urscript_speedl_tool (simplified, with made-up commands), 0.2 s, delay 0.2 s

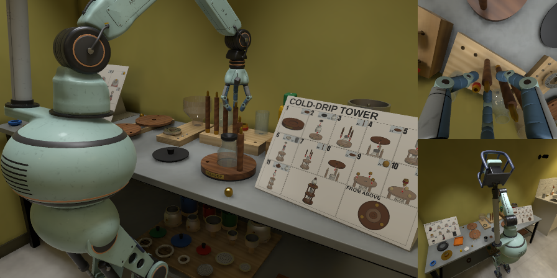R 106 304 1229, 0 100 0, -84 0 55, 37, tips 0 -27 147, 23 13 146, -22 13 147. Base. Camera 473, 0 34 94, 100 0 0

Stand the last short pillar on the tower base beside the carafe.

speedl(in_tool([0.002, 0.003, 0.024, 0.00, 0.00, 0.00]), a=5)
rq_move(188)
set_thumb([0.000, 0.000, 0.000])
set_index([0.000, 0.000, 0.000])
set_middle([0.000, 0.000, 0.000])
set_base([0.000, 0.000, 0.00])
